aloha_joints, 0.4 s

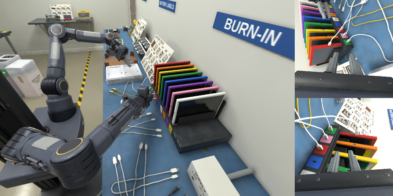R joints 28 55 57 98 -49 -1 61, 609 29 130, 57 78 -25, 0 30 95, 21. L joints 69 27 65 87 8 54 16, 536 292 187, 50 -65 -58, -36 45 -82, 26. Torso joints 401. Base. Camera 432 -585 607, 20 74 -64, 97 -24 1
[1.207, 0.468, 1.137, 1.527, 0.138, 0.939, 0.283, 0.24, 0.492, 0.960, 1.000, 1.713, -0.855, -0.025, 1.073, 0.19, 0.401, 0.000, 0.000, 0.000]

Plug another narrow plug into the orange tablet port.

[1.207, 0.466, 1.138, 1.526, 0.138, 0.941, 0.284, 0.24, 0.544, 0.850, 1.018, 1.727, -0.948, 0.197, 1.068, 0.19, 0.400, 0.000, 0.000, 0.000]
